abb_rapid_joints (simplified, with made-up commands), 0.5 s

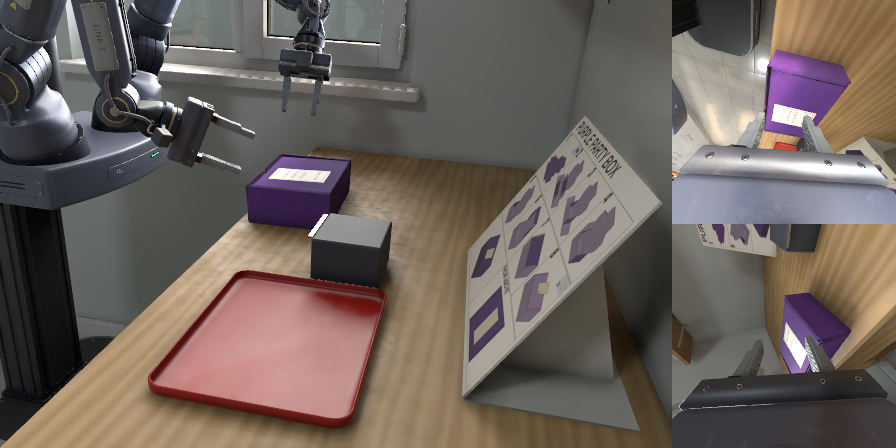R joints -15 37 -24 141 -31 -61 -94, 461 -117 149, 81 43 -39, -34 -18 -92, 60. L joints -32 38 -45 93 -144 -63 75, 495 134 187, 1 -44 -90, 99 16 -6, 54. Torso joints 561. Base. Camera 864 -1087 437, -20 90 -38, 97 24 5
T_ROB_R: MoveAbsJ [-15.0,36.6,-23.7,140.6,-31.0,-61.0,-93.8], v10, fine, tool0;
T_ROB_R: g_MoveTo 59.5;
T_ROB_L: MoveAbsJ [-32.1,37.5,-45.0,93.3,-143.9,-63.3,75.3], v10, fine, tool0;
T_ROB_L: g_MoveTo 53.7;
Set_torso [561.3];
Set_base [0.0,0.0,0.0];

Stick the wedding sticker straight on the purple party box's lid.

T_ROB_R: MoveAbsJ [-11.8,30.4,-25.6,139.0,-43.1,-53.1,-88.4], v50, fine, tool0;
T_ROB_L: MoveAbsJ [-30.2,35.8,-46.3,91.9,-144.6,-67.0,75.0], v60, fine, tool0;
T_ROB_L: g_MoveTo 59.9;
